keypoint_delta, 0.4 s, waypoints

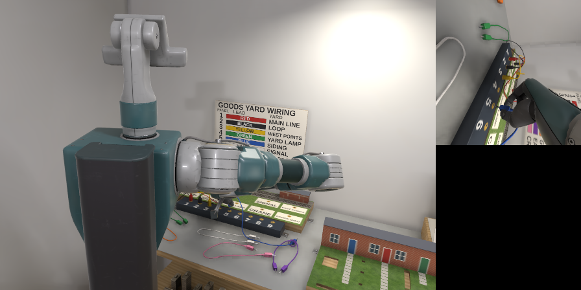R 57 605 1176, 48 69 54, -74 -1 67, 2, tips 17 34 124, 17 56 126, 6 45 62, -10 43 56, -22 42 51. Camera 675, 1 30 95, 100 -2 0

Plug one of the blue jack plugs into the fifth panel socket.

R499509500498499504505499498t501510497i501491497m500500500r501500500l501499501
